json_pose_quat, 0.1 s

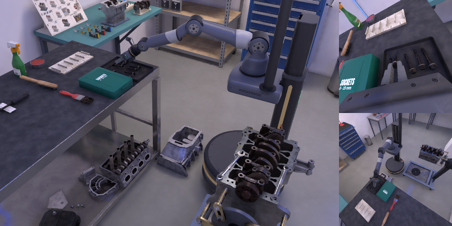R 874 202 863, 76 19 -62, 10 -98 -18, 13. Base. Camera -255 1758 1864, 35 -72 -60, -89 -45 2
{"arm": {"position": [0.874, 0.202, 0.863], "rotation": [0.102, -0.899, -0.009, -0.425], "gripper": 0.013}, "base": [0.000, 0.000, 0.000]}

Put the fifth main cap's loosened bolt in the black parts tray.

{"arm": {"position": [0.874, 0.202, 0.862], "gripper": 0.024}}
